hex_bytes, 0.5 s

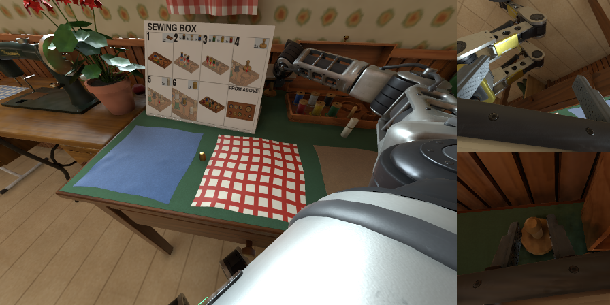R 192 269 685, 2 65 76, 100 0 -3, 34. L -360 211 -149, 35 93 14, -37 0 93, 110. Base. Head -35 46. Camera 1105, 0 72 69, 100 0 0

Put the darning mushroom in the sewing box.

7E57FB862800800800AFF800800800800800800000800800800800800
